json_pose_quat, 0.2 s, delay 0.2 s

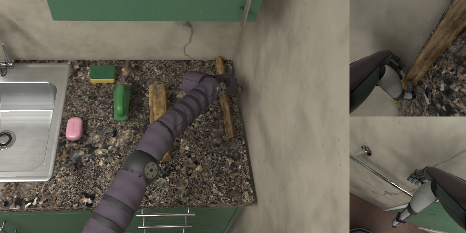R 480 91 268, 0 0 -100, 100 0 0, 114, tips 15 -24 137, 21 109 141, 4 109 141, -13 110 136, -28 111 118. L 535 925 13, 12 53 -84, -99 0 -14, 11, tips 16 -23 120, 16 -61 122, 7 -36 70, -9 -34 61, -23 -34 56. Camera 264 99 1102, 6 55 -84, 100 -4 4
{"right": {"position": [0.480, 0.091, 0.268], "rotation": [0.000, -0.707, -0.708, 0.001], "gripper": 0.114, "thumb": [0.015, -0.024, 0.137], "index": [0.021, 0.109, 0.141], "middle": [0.004, 0.109, 0.141], "ring": [-0.013, 0.110, 0.136], "little": [-0.028, 0.111, 0.118]}, "left": {"position": [0.535, 0.925, 0.013], "rotation": [0.240, -0.692, 0.665, 0.146], "gripper": 0.011, "thumb": [0.016, -0.023, 0.120], "index": [0.016, -0.061, 0.122], "middle": [0.007, -0.036, 0.070], "ring": [-0.009, -0.034, 0.061], "little": [-0.023, -0.034, 0.056]}}

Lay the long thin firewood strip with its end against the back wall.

{"right": {"position": [0.481, 0.091, 0.268], "rotation": [0.000, -0.707, -0.707, 0.001]}, "left": {"position": [0.535, 0.926, 0.007], "rotation": [0.234, -0.693, 0.666, 0.145], "gripper": 0.012, "thumb": [0.016, -0.021, 0.120], "index": [0.016, -0.064, 0.122], "middle": [0.007, -0.036, 0.069]}}
